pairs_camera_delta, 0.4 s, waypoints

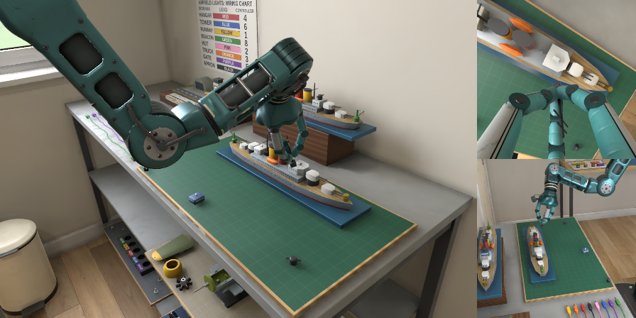R 116 -16 799, 29 77 57, 57 34 -75, 0, tips 0 -4 152, 7 4 153, -10 6 152. Base. Camera 491, -5 -89 -46

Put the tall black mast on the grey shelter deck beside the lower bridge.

position x=+10 y=-22 z=+41 rotation rx=+0.1 ry=+29.7 rz=+33.4 thumb thumb_x=+0 thumb_y=+2 thumb_z=-2 index index_x=-6 index_y=-2 index_z=-4 middle middle_x=+6 middle_y=-3 middle_z=-3 | base forward=+0 left=+0 turn_left=+0.0
